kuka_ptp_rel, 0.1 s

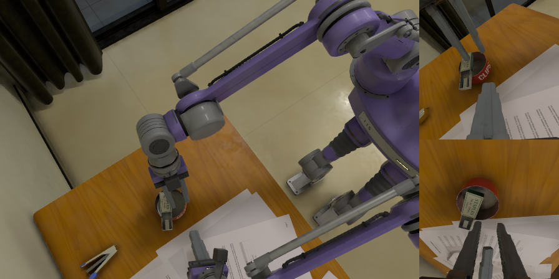R joints 10 42 109 26 81 -91, 603 -189 836, 9 40 -91, -98 22 -1, 26. L joints -8 63 102 48 89 59, 619 -96 827, -18 -74 -65, -85 44 -28, 0. Torso joints 280. Camera 642 -1 1746, -20 -29 -94, -83 56 0

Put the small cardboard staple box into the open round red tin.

R: PTP_REL {A1 0.13, A2 0.48, A3 0.11, A4 -0.05, A5 -1.19, A6 2.63}
R: GRIP(42.3)
